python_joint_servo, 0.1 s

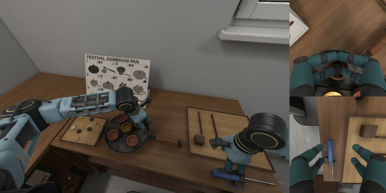R joints 53 75 -62 137 78 -91 57, 334 -247 105, 0 0 -100, 100 4 0, 66, tips 19 -41 132, 19 41 131, -19 41 131, -19 -41 131. L joints 63 47 -76 119 62 -75 118, 451 95 83, 26 -23 -94, -67 -74 -1, 0, tips 19 5 109, 19 -7 109, -19 -13 108, -19 14 108. Torso joints 643. Base. Head 12 45. Camera 133 16 586, 69 15 -71, 21 -98 0
right.servo_j([0.927, 1.316, -1.081, 2.397, 1.361, -1.586, 0.998])
right.gripper.move(0.066)
right.move_thumb(0.019, -0.041, 0.132)
right.move_index(0.019, 0.041, 0.131)
right.move_middle(-0.019, 0.041, 0.131)
right.move_ring(-0.019, -0.041, 0.131)
left.servo_j([1.101, 0.825, -1.330, 2.074, 1.074, -1.312, 2.057])
left.gripper.move(0.000)
left.move_thumb(0.019, 0.005, 0.109)
left.move_index(0.019, -0.007, 0.109)
left.move_middle(-0.019, -0.013, 0.108)
left.move_ring(-0.019, 0.014, 0.108)
torso.move(0.643)
base.move(0.000, 0.000, 0.000)
head.move(0.210, 0.784)

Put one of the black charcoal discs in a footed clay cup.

right.move_middle(-0.019, 0.042, 0.131)
right.move_ring(-0.019, -0.042, 0.131)
left.move_thumb(0.019, 0.010, 0.108)
left.move_index(0.019, -0.010, 0.108)
left.move_middle(-0.019, -0.014, 0.108)
left.move_ring(-0.019, 0.015, 0.108)
